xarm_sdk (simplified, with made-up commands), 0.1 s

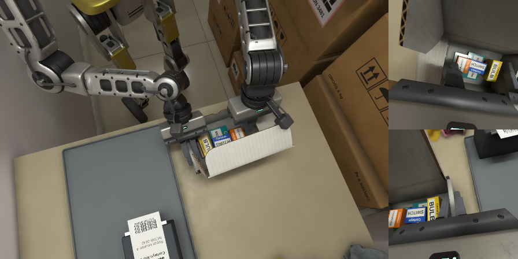R 543 -191 45, 71 -29 -64, -38 -93 0, 10. L 582 -27 78, 25 -10 -96, -38 -93 0, 0. Base. Camera 607 -250 642, -20 19 -96, 67 74 1
right.set_servo_cartesian([543.3, -190.9, 44.9, -179.7, -50.0, -22.6])
right.set_gripper_position(75)
left.set_servo_cartesian([581.7, -26.8, 77.8, 179.9, -15.4, -22.2])
left.set_gripper_position(0)
base.move(0.0, 0.0, 0.0)

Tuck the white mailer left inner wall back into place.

right.set_servo_cartesian([543.3, -191.0, 44.7, -179.9, -50.0, -22.4])
left.set_servo_cartesian([589.3, -18.9, 63.2, 179.9, -15.9, -22.1])
left.set_gripper_position(1)
base.move(-0.1, -0.1, 0.0)
